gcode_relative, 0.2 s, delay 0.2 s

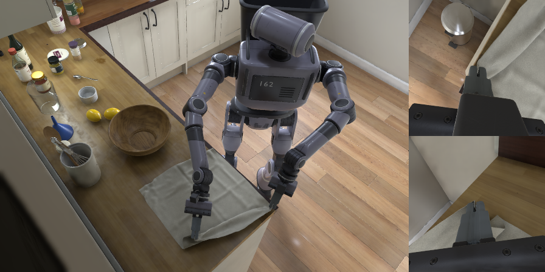R 789 -308 87, 87 -6 -49, -6 -100 2, 2. L 643 -17 78, 45 -24 -86, -42 -91 3, 2. Camera 1218 -272 1193, -62 -2 -78, -7 100 2

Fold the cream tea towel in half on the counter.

T1 G91 G1 X4.2 Y11.9 Z-15.8 A0.0 B-3.7 C1.0 S0.0
T2 G91 G1 X9.8 Y10.5 Z-15.0 A0.3 B-0.2 C2.0 S0.0
